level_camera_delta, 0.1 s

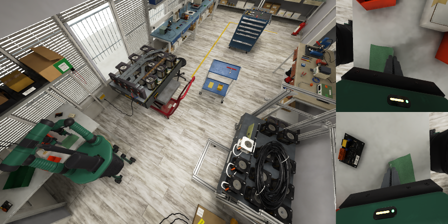R -1388 1492 471, 0 100 0, 84 -1 -54, 3. L -1467 1491 350, 1 100 0, -84 1 54, 3. Base. Camera 2426, -2 88 48, 100 2 0

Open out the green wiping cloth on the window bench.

R479523513501500501497 L480524513500500501497 B500500500
